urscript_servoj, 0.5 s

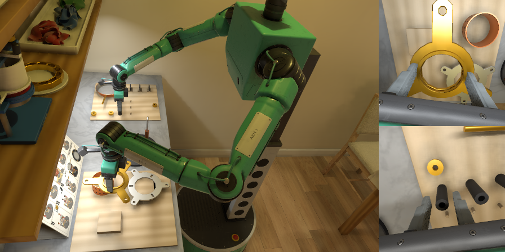R joints 46 35 -68 75 57 -76 37, 621 -265 65, 0 0 -100, 0 -100 0, 36. L joints 45 43 -50 88 58 -94 22, 621 330 201, 1 0 -100, -19 -98 0, 79. Torso joints 901. Base. Camera 562 965 1015, -21 -73 -65, -98 15 14
servoj([0.8115, 0.6143, -1.1859, 1.3074, 1.0027, -1.3237, 0.6411]) # right
rq_move(171) # right
servoj([0.7864, 0.7529, -0.8696, 1.5369, 1.0173, -1.6332, 0.3774]) # left
rq_move(72) # left
set_torso([0.901])
set_base([0.000, 0.000, 0.0000])

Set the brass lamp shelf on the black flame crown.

servoj([0.8110, 0.6145, -1.1859, 1.3074, 1.0025, -1.3229, 0.6410]) # right
servoj([0.7893, 0.6522, -0.9296, 1.6455, 0.9730, -1.6912, 0.5322]) # left
rq_move(95) # left
set_base([0.000, 0.000, 0.0002])
